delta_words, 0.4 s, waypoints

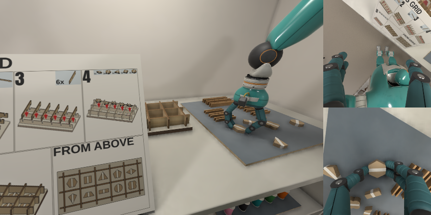R 287 239 348, 0 100 0, -68 0 73, 35, tips 0 -27 146, 12 26 147, -12 26 146. L -273 -189 -41, 0 100 0, 70 0 72, 126, tips 0 75 145, 12 -74 147, -12 -74 147. Base. Head -46 25. Camera 265, 0 42 91, 100 0 0

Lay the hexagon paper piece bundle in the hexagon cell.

R up 20 away 1 cw 1 close 15t500503499i500498499m500498500 L up 1 tipaway 0 B501500500 E500500
